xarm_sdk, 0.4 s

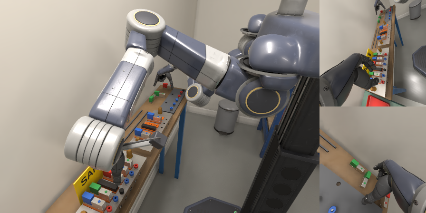R 520 -353 73, 0 0 -100, 99 13 0, 69, tips 15 -12 123, 16 101 125, 6 43 78, -10 40 66, -21 39 60. L 368 395 180, 0 0 -100, -57 82 0, 27, tips 15 -26 124, 24 -67 125, 6 -67 125, -10 -40 66, -21 -39 59. Base. Camera 156 661 581, 30 -80 -52, -93 -36 2
right.set_servo_cartesian([519.8, -353.4, 73.1, 179.8, 0.1, 97.3])
right.set_gripper_position(613)
right.move_thumb(14.5, -12.2, 122.7)
right.move_index(15.8, 101.2, 125.2)
right.move_middle(6.0, 42.8, 77.6)
right.move_ring(-9.7, 40.2, 66.0)
right.move_little(-21.4, 38.8, 59.8)
left.set_servo_cartesian([368.4, 394.9, 179.7, -179.9, -0.2, -145.0])
left.set_gripper_position(235)
left.move_thumb(14.8, -25.8, 124.5)
left.move_index(23.6, -67.3, 125.0)
left.move_middle(6.1, -67.5, 125.0)
left.move_ring(-9.9, -39.9, 65.7)
left.move_little(-21.3, -38.8, 59.4)
base.move(0.0, 0.0, 0.0)

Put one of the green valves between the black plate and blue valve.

right.set_servo_cartesian([521.4, -353.1, 70.5, 179.8, 0.1, 97.3])
right.set_gripper_position(498)
right.move_thumb(14.7, -2.6, 124.7)
right.move_index(14.8, 97.2, 125.2)
right.move_middle(6.0, 43.9, 74.1)
right.move_ring(-9.8, 40.2, 66.1)
right.move_little(-21.2, 38.8, 59.8)
left.set_servo_cartesian([368.3, 395.0, 179.6, -180.0, -0.2, -145.0])
left.set_gripper_position(240)
left.move_thumb(14.7, -25.9, 124.5)
left.move_ring(-9.9, -39.7, 64.9)
left.move_little(-20.8, -38.8, 59.3)
base.move(0.1, -0.1, 0.0)
